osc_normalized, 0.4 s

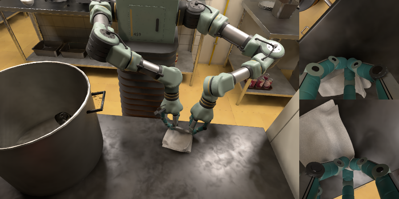R 434 155 26, 22 11 -97, -91 -34 -25, 1, tips 0 -8 147, 4 6 146, -10 3 147. L 451 252 24, 18 -17 -97, 19 97 -14, 0, tips 0 4 147, 8 -7 146, -6 -3 146. Camera 960 82 693, -72 -4 -70, -9 100 3

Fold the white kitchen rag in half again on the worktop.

[0.004, -0.003, -0.005, 0.000, 0.000, 0.000, 0.42, 0.000, 0.000, 0.000, 0.000, 0.000, 0.000, 0.000, 0.000, 0.000, 0.000, 0.000, 0.000, 0.000, 0.000, 0.000, 0.39, 0.000, 0.000, 0.000, 0.000, 0.000, 0.000, 0.000, 0.000, 0.000]
